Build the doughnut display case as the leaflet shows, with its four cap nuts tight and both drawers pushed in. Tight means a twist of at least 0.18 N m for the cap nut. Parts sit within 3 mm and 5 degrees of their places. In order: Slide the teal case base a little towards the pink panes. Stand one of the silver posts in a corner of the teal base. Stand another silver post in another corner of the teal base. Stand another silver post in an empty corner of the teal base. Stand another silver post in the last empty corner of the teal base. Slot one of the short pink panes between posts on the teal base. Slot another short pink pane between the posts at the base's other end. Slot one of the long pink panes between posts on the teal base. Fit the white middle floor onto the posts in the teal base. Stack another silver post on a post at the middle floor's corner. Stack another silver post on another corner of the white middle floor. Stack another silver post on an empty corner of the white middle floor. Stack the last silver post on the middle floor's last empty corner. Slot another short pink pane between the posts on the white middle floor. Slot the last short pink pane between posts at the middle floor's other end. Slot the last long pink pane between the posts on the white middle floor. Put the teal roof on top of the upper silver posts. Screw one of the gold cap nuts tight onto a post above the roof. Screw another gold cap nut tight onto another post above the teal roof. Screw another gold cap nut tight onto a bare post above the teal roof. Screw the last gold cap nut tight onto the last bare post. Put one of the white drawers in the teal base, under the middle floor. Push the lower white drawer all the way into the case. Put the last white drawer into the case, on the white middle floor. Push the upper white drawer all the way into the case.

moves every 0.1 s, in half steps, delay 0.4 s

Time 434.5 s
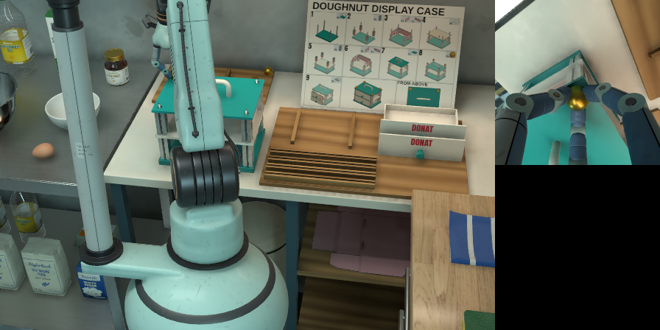C538 R443729642499600501595501531013t500485646i514506646m489507645e463632564

R500502504498506500500
R500502504498506500500
R500502504500508500500
Ri473485482m521490486
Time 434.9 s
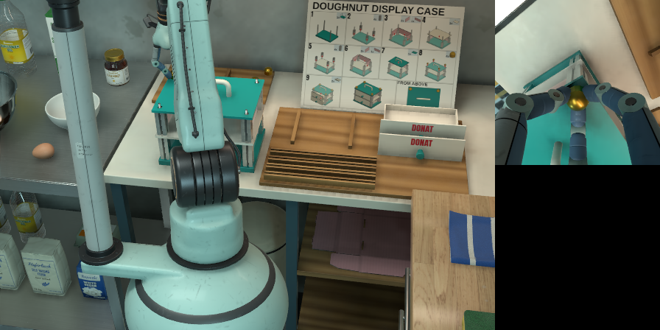C538 R443729641499600502596501529013t500485646i514506646m489507645e463632563

R500502504500506500500t500518490m522492485
R500502502500506500500
R500502502500508500500
R500502500500510500500m523493486
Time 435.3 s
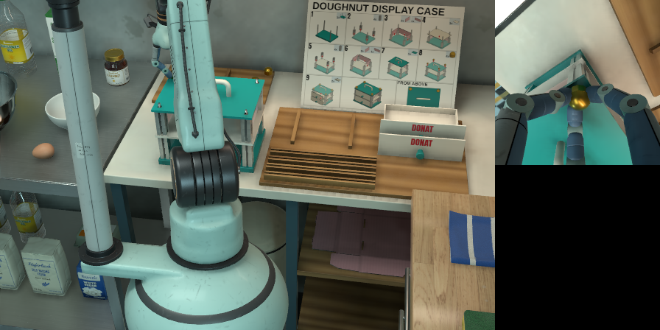C538 R443729642499600501597501525012t500487645i513511646m488502644e463632564

R500504502500512500500i475482481
R500504502500512500500i474482481
R500504502500512500500
R500502502500512500500m522494487
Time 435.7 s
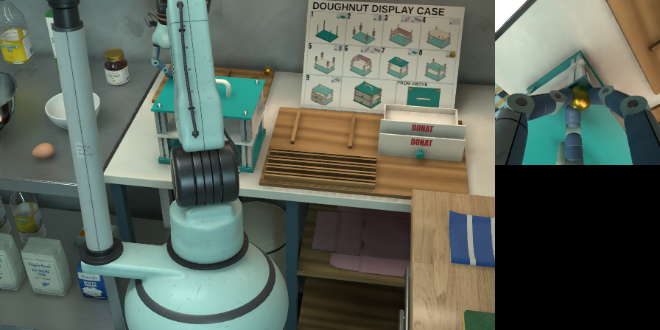C538 R443729642499600501598501521011t500488644i513511647m488501643e463632564

R500504502500512500500m521495488
R500504502500512502500
R500504502500512502500
R500504502500512500500
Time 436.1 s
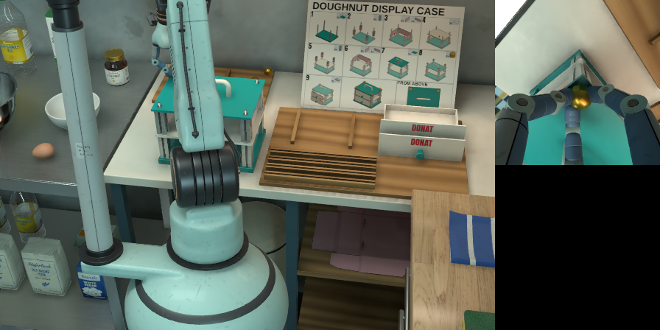C538 R443729642499600502599501513011t500488644i514510647m489499642e463632563

R500504502500512500500
R500504502500510500500
R500504504500510500500
R500504502500512500500
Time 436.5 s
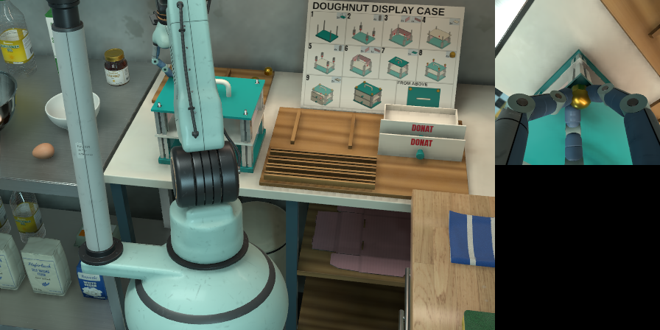C538 R443729642499600502600501505011t500488645i515509647m489500642e463632563

R500504502500512502500
R500504502500512502500
R500504504500510500500
R498504504500506500500
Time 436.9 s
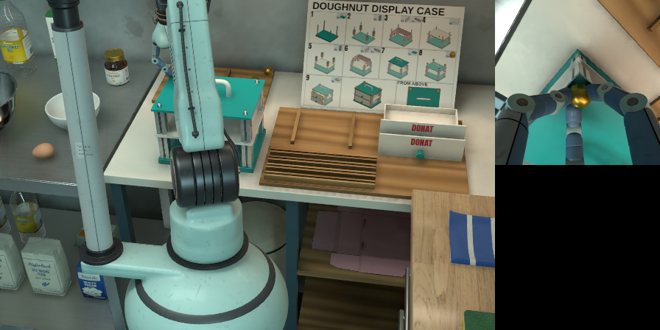C538 R443729641500600502600500497011t500488645i516508647m490501642e462632563

hold
R500504504500504502500
hold
R500504504502506500500
